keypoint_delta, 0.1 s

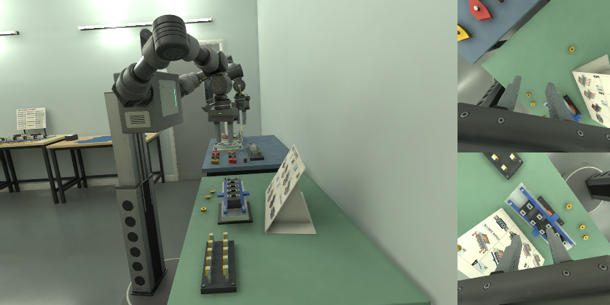R -28 189 1027, 0 100 0, -87 0 49, 42. L 61 190 1561, 0 100 0, 63 0 -77, 42. Base. Camera 552, -1 23 97, 100 6 0

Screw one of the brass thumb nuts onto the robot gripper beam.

R496506505500500502498500499 L500500501 B500500500
